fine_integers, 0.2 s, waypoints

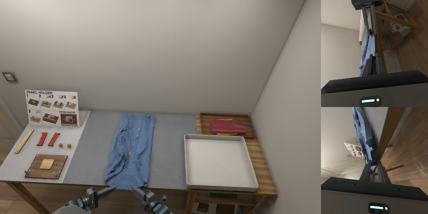R 499 -69 10, 62 74 -27, -41 0 -91, 24. L 500 68 11, 60 -75 -27, -41 0 -91, 10. Base. Camera -80 -245 1349, 71 2 -70, 5 -100 2
49921,-6872,989,-16220,9007,-2633,2394,49999,6819,1115,-11229,20587,-17491,1020,0,0,0

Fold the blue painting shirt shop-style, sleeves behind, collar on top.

49923,-6800,893,-16222,8998,-2643,428,49999,6822,1121,-11225,20585,-17496,1019,9,1,3
